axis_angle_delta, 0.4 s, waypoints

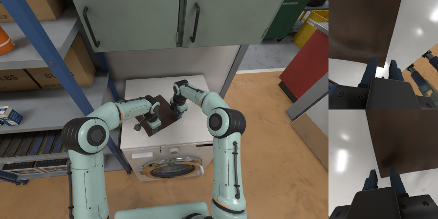R 530 -131 45, 2 3 -100, 87 50 3, 30. L 444 15 47, 3 0 -100, -87 -50 -3, 30. Camera 30 -7 767, 60 -6 -80, -10 -100 0

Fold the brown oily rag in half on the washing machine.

right position: -0.2 -0.2 -3.4; rotation: -0.04 -1.00 0.00 0.2
left position: 0.0 0.0 -3.5; rotation: -0.27 -0.96 0.08 0.2
